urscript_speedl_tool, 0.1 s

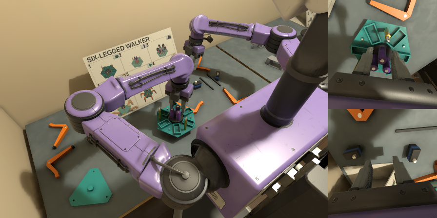R 123 664 852, -13 98 -11, 63 -1 -78, 46. L 47 637 548, -1 100 -1, 89 0 -45, 42. Base. Camera 745, -1 77 64, 100 2 0

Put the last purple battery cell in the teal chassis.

speedl(in_tool([-0.046, 0.200, 0.004, 0.03, 0.41, 0.46]), a=5) # right
rq_move(131) # right
speedl(in_tool([-0.016, -0.008, -0.154, 0.00, 0.00, -0.04]), a=5) # left
rq_move(117) # left
set_base([0.000, 0.000, 0.00])
